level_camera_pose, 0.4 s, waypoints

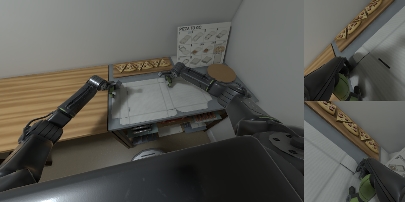R 119 610 545, 3 100 -9, -20 10 97, 30, tips 16 16 107, 16 79 108, 6 44 75, -10 40 66, -22 39 60. L -270 611 453, 0 100 -9, 7 -9 -99, 31, tips 16 -16 107, 16 -78 107, 6 -44 74, -10 -40 66, -21 -39 60. Base. Head -12 58. Camera 1431, 0 85 53, 100 0 0
R530653386503600491480510597030t500500500i500500500m500500500r500500500l500500500 L432653363500600491507491401031t500500500i500500500m500500500r500500500l500500500 B500500500 E500500

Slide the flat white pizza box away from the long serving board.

R532653374503599490480510597030 L435653351501599490507490401030i500501500m501500500r500499500
